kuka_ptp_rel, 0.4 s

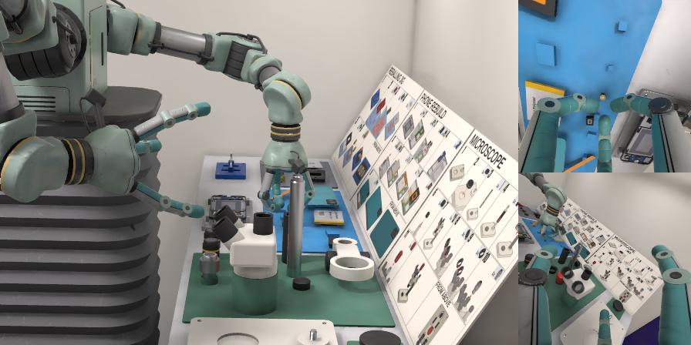R joints 12 121 -85 125 33 84 70, 284 -424 1028, 82 57 -7, 57 -82 3, 142, tips 0 -82 147, 71 41 147, -71 41 147. L joints 77 24 -93 102 -135 101 -89, 462 75 798, 0 0 -100, -72 -69 0, 18, tips 0 17 132, 15 -9 132, -15 -9 132. Torso joints 331. Base. Camera 348 -1605 1313, 4 97 -25, 100 -3 3

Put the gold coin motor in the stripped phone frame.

L: PTP_REL {A1 -0.07, A2 -0.13, A3 -0.08, A4 -0.13, A5 -0.03, A6 -0.12, A7 0.08}
L: GRIP(18.5)
